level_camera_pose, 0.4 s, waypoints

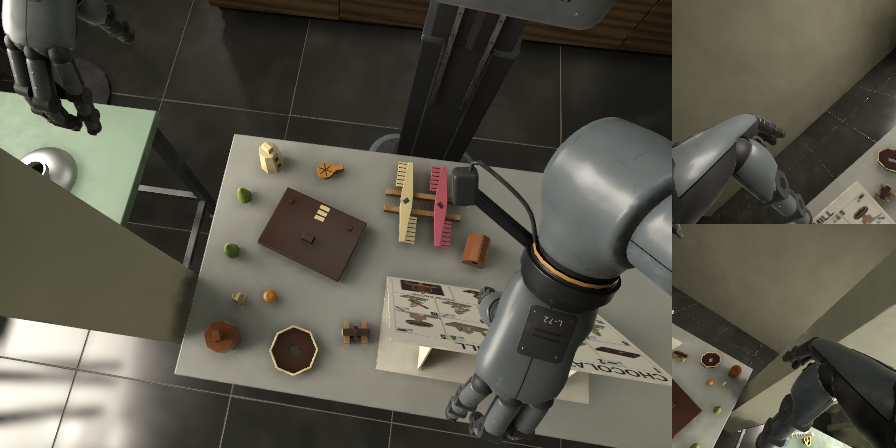R -267 416 310, 0 100 0, -27 0 -96, 96, tips 17 -13 122, 29 106 123, 6 107 125, -18 107 121. L 130 461 15, 0 100 0, 27 0 96, 96, tips 17 13 122, 29 -106 123, 6 -107 125, -18 -107 121. Base. Camera 957, -2 95 31, 100 2 0
R433604327500600500473500404096t500500500i500500500m500500500r500500500 L532615254500600500527500596096t500500500i500500500m500500500r500500500 B500500500

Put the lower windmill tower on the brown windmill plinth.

R433604328500600500473500404096 L533615255500600500527500596096 B517500500
